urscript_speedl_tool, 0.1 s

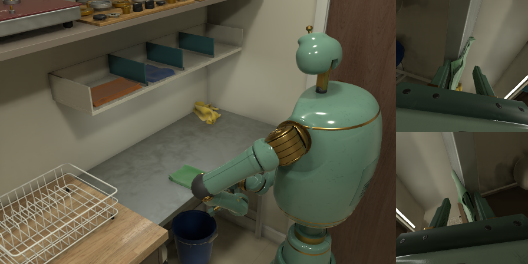R 76 1046 1481, -85 18 49, 14 98 -11, 49. L 10 1045 1395, -69 17 71, -14 -98 11, 47. Base. Camera 1919, 0 48 88, 100 1 0

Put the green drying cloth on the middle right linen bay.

speedl(in_tool([0.000, -0.032, -0.004, 0.00, 0.00, 0.00]), a=5) # right
rq_move(154) # right
speedl(in_tool([0.001, 0.032, -0.005, 0.07, 0.01, 0.01]), a=5) # left
rq_move(153) # left
set_base([0.000, 0.000, 0.00])
